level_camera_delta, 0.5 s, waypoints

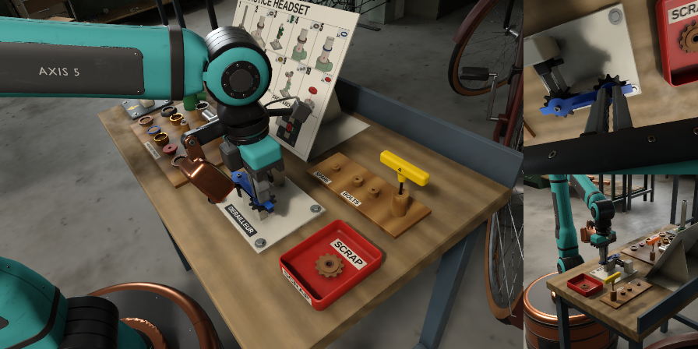R -65 409 444, 0 100 0, 49 0 -87, 7. Camera 1291, -10 64 76, 99 15 0

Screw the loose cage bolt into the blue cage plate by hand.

R500500499500395500515
